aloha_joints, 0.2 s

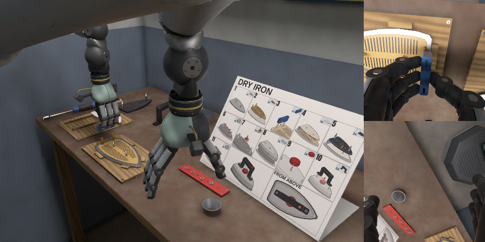R joints 123 61 -131 132 -72 4 1, 390 -304 188, 0 0 -100, -91 42 0, 126, tips 0 -75 145, 23 74 147, 0 74 147, -23 74 147. L joints 92 42 -110 109 -72 -5 66, 478 213 96, 0 0 -100, -1 100 0, 8, tips 0 14 145, 23 -11 147, 0 -11 147, -23 -11 147. Torso joints 785. Base. Camera 61 -679 550, 59 69 -43, 76 -65 -1
[1.606, 0.740, -1.922, 1.896, -1.249, -0.081, 1.150, 0.06, 0.000, 0.014, 0.145, 0.023, -0.011, 0.147, 0.000, -0.011, 0.147, -0.023, -0.011, 0.147, 2.148, 1.070, -2.278, 2.304, -1.254, 0.074, 0.015, 1.00, 0.000, -0.075, 0.145, 0.023, 0.074, 0.147, 0.000, 0.074, 0.147, -0.023, 0.074, 0.147, 0.785, 0.000, 0.000, 0.000]

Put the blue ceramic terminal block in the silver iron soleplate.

[1.595, 0.744, -1.922, 1.889, -1.233, -0.084, 1.138, 0.00, 0.000, -0.002, 0.137, 0.023, -0.003, 0.144, 0.000, -0.003, 0.144, -0.023, -0.003, 0.144, 2.148, 1.070, -2.278, 2.305, -1.254, 0.074, 0.016, 1.00, 0.000, -0.075, 0.145, 0.023, 0.074, 0.147, 0.000, 0.074, 0.147, -0.023, 0.074, 0.147, 0.785, 0.000, 0.000, 0.000]
